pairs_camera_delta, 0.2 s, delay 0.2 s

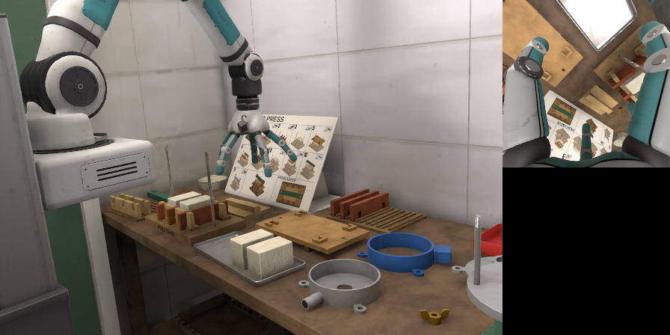R -2 -4 1185, 4 98 22, -47 -17 87, 158, tips 0 -92 145, 102 -33 135, 52 71 146, -52 71 146, -111 -36 130. Base. Camera 423, -9 -97 -21

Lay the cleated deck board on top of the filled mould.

position x=+85 y=+60 z=-35 rotation rx=+2.5 ry=+45.1 rz=+8.4 grip=-1 thumb thumb_x=+0 thumb_y=+0 thumb_z=+0 index index_x=+4 index_y=-1 index_z=-2 middle middle_x=+3 middle_y=+4 middle_z=-2 ring ring_x=-4 ring_y=+5 ring_z=-2 little little_x=-1 little_y=+0 little_z=-1 | base forward=+0 left=+0 turn_left=+0.0
